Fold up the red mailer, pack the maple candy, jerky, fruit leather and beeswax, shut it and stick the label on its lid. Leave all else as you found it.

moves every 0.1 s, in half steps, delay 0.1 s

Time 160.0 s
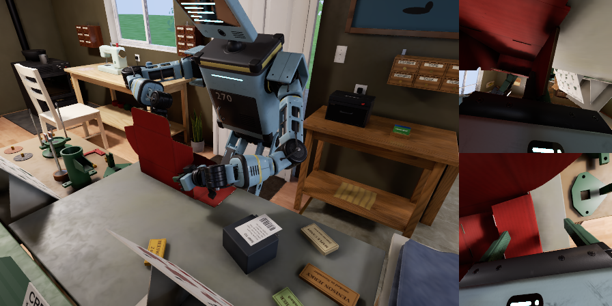C529 R418637502478594474418496557110e383577577 L451643458427543553442503418003e559619465

R511520496494504493460
R513526495498504495460
R511528496501502498460
R507528499500500500470
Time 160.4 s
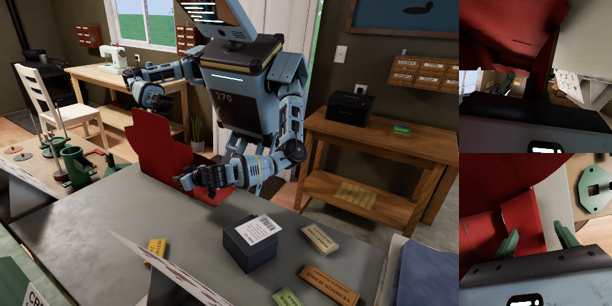C529 R420641501481594472419501558066e383579577 L451643458427543553442503418003e559619465

R504526502
R501520503
R500514500502500501500
R500508500
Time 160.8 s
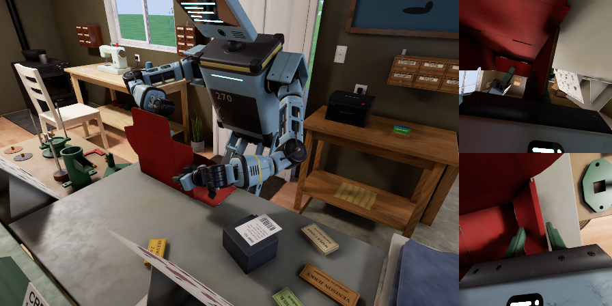C529 R421645502481594471419501558043e384582576 L451643458427543553442503418003e559619465

hold
hold
hold
R498504499
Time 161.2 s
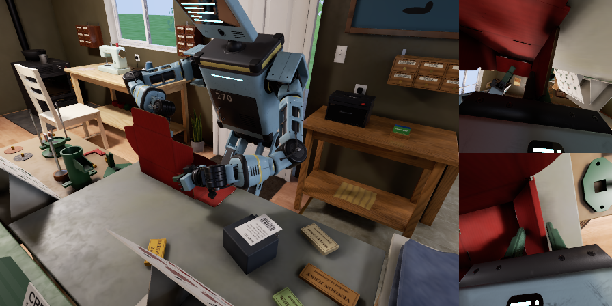C529 R421646502481594472419501558043e384582576 L451643458427543553442503418003e559619465

R496506500
R496508500
R496510500
R496512500
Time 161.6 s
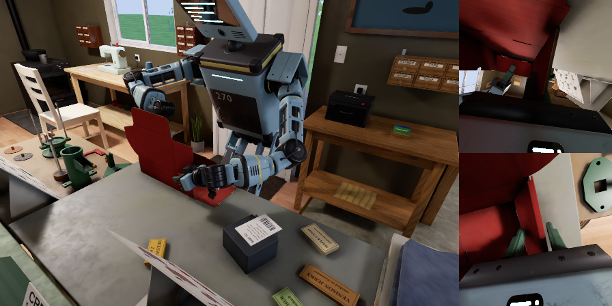C529 R421647502481594472419501558043e384583576 L451643458427543553442503418003e559619465

R496512500
R496512500
R493512501
R491510505
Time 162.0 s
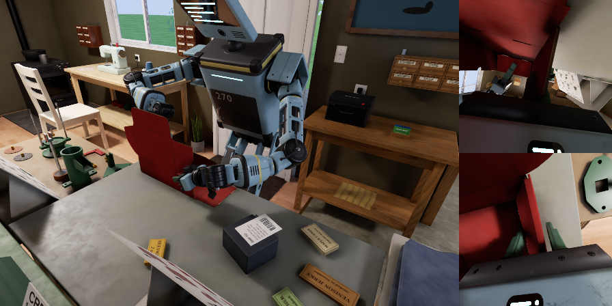C529 R420649502481594472419501558043e384584577 L451643458427543553442503418003e559619465

R491508505
R495506502
R496504500
hold
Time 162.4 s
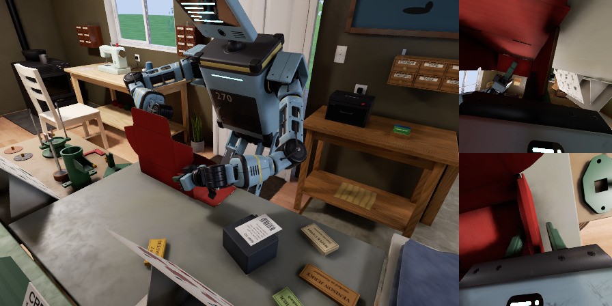C529 R419650503481594472419501558043e384584578 L451643458427543553442503418003e559619465

R498502499
hold
hold
R500502500500500500497
hold
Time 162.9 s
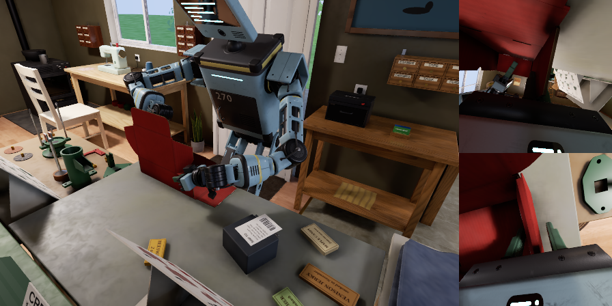C529 R418651503481594472419501558043e383584578 L451643458427543553442503418003e559619465

R497500501502500501497
R497500501502500501497
R497502501500500500497
R497502501500500500497
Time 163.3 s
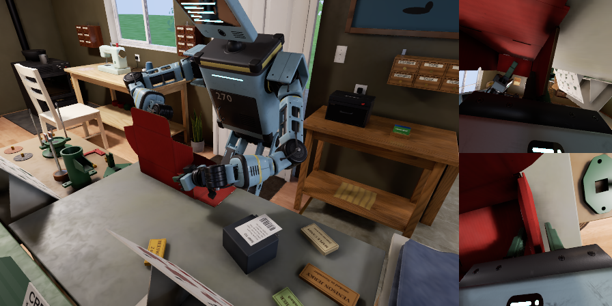C529 R419650502481594472419501558037e384584578 L451643458427542553442503418003e559619465

R497502503501500503497
R497500503501500503497
R497502503502500501497
R497502503502500501497
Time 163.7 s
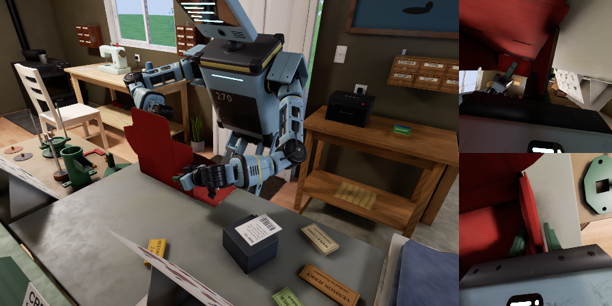C529 R419650502481594471418501558033e384584578 L450643458427542553442503418003e559619465

R496502505502500501497
R496502505502502501497
R496502505504502502497
R496502505504500502497
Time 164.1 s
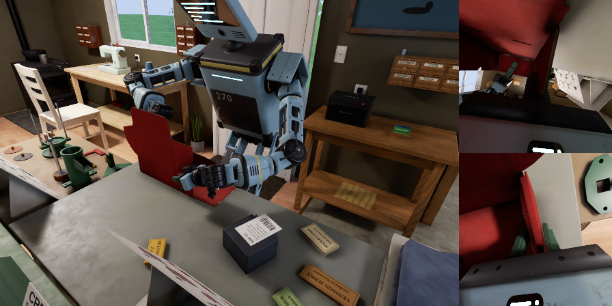C529 R419650502481594471419502558029e384584578 L450643458427542553442503418003e559619465

R494502504502500501497
R493502506502500501497
R493502506503500503497
R493502506503500503497
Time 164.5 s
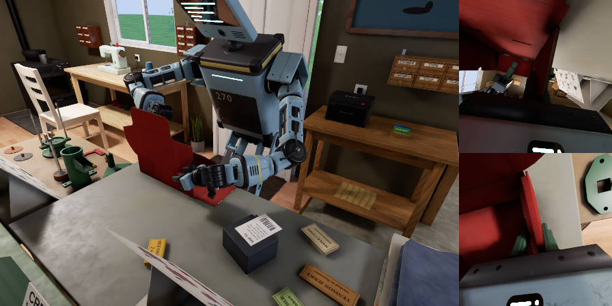C529 R419650502482594471418502558027e384584578 L450643458427542553442503418003e559619465

R493502506504502502497 L505504494
R496504505504502502497
R496504505503500503497
R496502505503500503497
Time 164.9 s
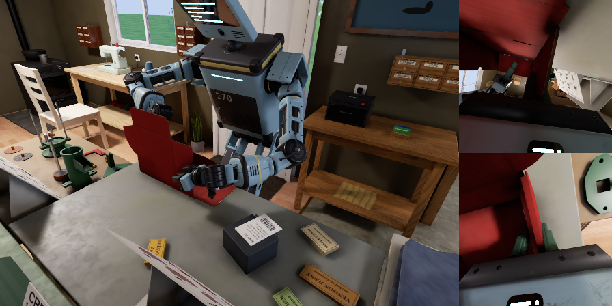C529 R419650502481594471419502558026e384584578 L450643458427542553442503418003e559619465

R496502505504500502497
R494502504504502502497
R494504504503502503497
R496504505503500503497
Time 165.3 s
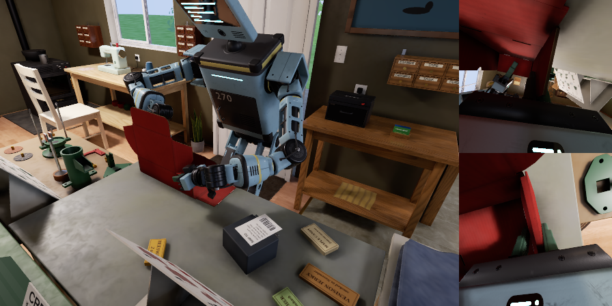C529 R419650502481594471419502558025e384584578 L450643458427542553442503418003e559619465

R496504505503500503497
R496504505504502502497
R496502505504502502497
R496502505503500503497
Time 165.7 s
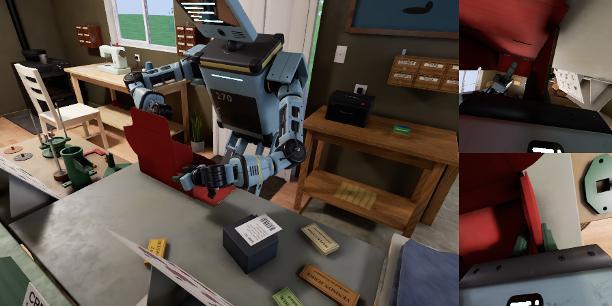C529 R419650502482594471419502558025e383584579 L450643458427542553442503418003e559619465

R496504505503500503497
R497504503504500502497
R497504503504502502497
R497502503503502503497
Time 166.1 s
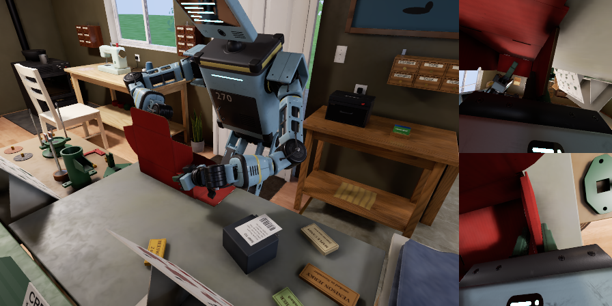C529 R419650502482594471419502558024e383584579 L450643458427542553442503418003e559619465

R497502503503500503497
R497502503502500501493
R497502503500500500500
R497502501499500497500
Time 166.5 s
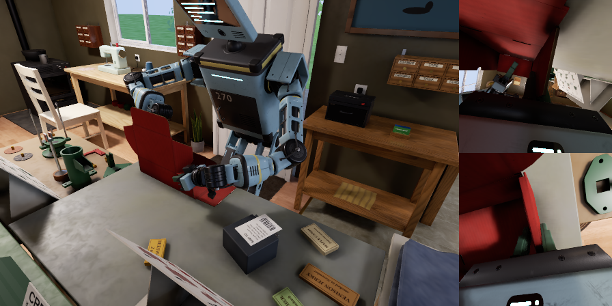C529 R419650502482594470419503558021e383584579 L450643458427542553442503418003e559619465

R497502501499500497493
R497502501499500497500
R499502502497500497500
R500502500499500497493
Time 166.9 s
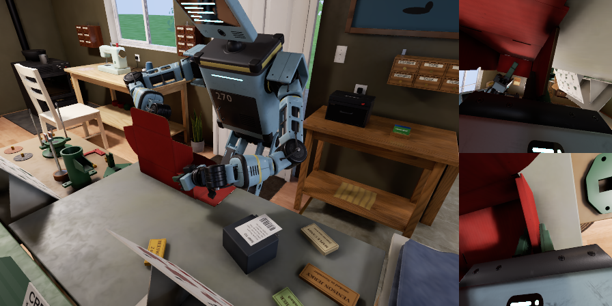C529 R418650502485594469419506558017e383585581 L450643458427542553442503418003e559619465

hold
R501502498500500500500
hold
R500500500500500500495
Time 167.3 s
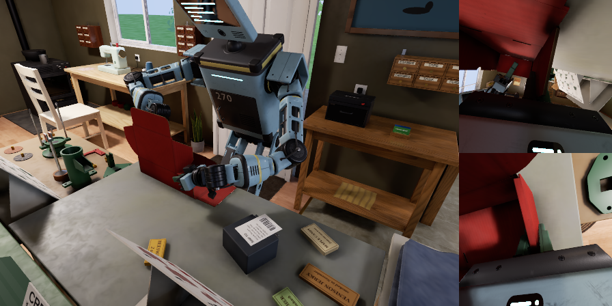C529 R418650502486594468419508558014e383585582 L451643458427543553442503418003e559619465

R500500500500500500504
hold
hold
R500502500501502503504
R498502499505502504500
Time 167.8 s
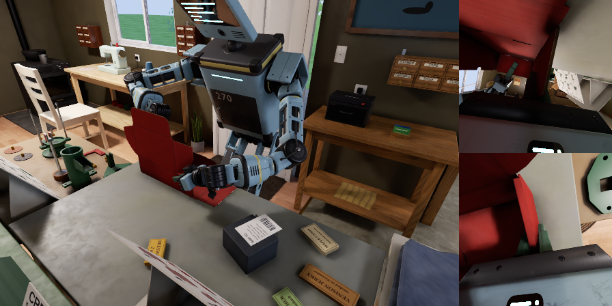C529 R418650502486594468419507558013e383585582 L451643458427542553442503418003e559619465

R498502499505500504500
R498502499504500506500
R500502500504500506504
R500504500505502504500
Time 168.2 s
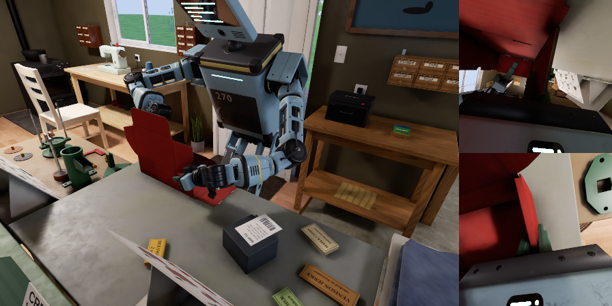C529 R418650502482594470419503558012e383585580 L451643458427543553442503418003e559619465

R500504500503502503504
R500504500504500502500
R501504498504500502504
hold
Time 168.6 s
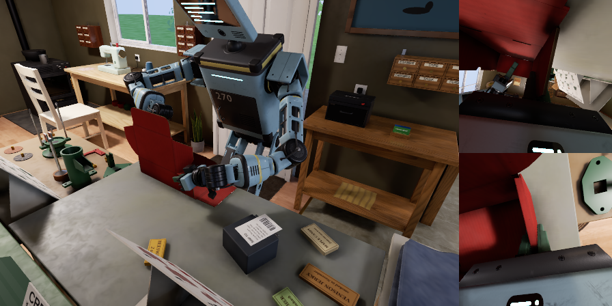C529 R418650503480594472418500558009e383584579 L451643458427543553442503418003e559619465

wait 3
R501504498502502501507
hold
R501506498
hold
R501510498
R501512498
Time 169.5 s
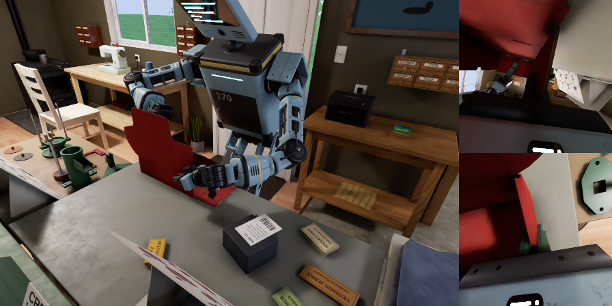C529 R418650503480594472418500558009e384584578 L451643458427543553442503418003e559619465

R501514498
hold
R501516498
R501518498
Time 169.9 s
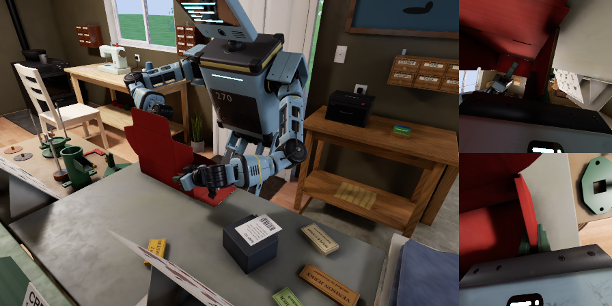C529 R418651503480594472419500558010e384585578 L451643458427543553442503418003e559619465

R501520498
hold
R500518500
R500520500
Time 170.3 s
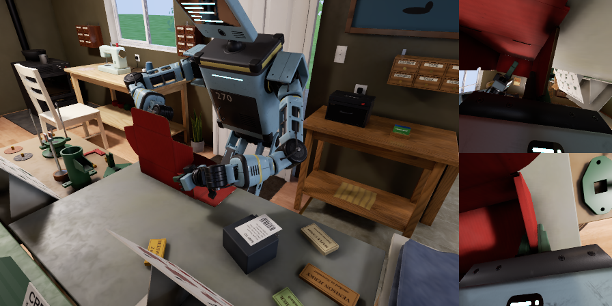C529 R418651503480594472418500558010e384585578 L451643458427543553442502418003e559619465

R500522500
R500520500
R500518500
hold
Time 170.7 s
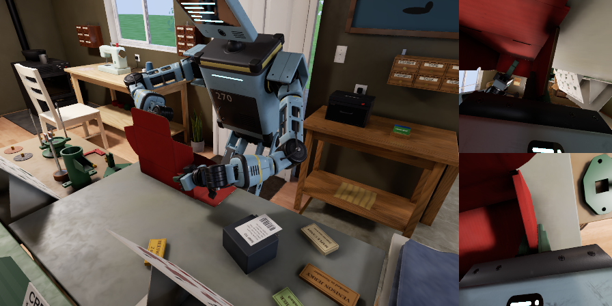C529 R418652503480594472418500558010e384585578 L451643458427543553442502418003e559619465

hold
R500512500503502499490
R500508500
hold
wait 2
